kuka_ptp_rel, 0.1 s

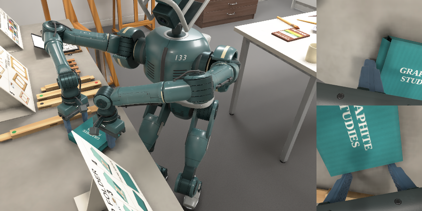R joints 119 54 -122 114 -77 77 -27, 416 -246 26, 0 0 -100, 99 -16 0, 70. L joints 107 0 -108 80 -69 77 -115, 444 -66 28, -1 0 -100, -16 -99 0, 0. Torso joints 257. Base. Camera 1035 414 761, -72 -35 -60, -44 90 0

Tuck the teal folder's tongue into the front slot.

R: PTP_REL {A1 -0.11, A2 -0.44, A3 0.18, A4 -0.10, A5 0.13, A6 -0.05, A7 0.32}
R: GRIP(70.3)
L: PTP_REL {A1 -0.09, A2 -0.59, A3 0.12, A4 -0.58, A5 0.06, A6 0.13, A7 0.06}
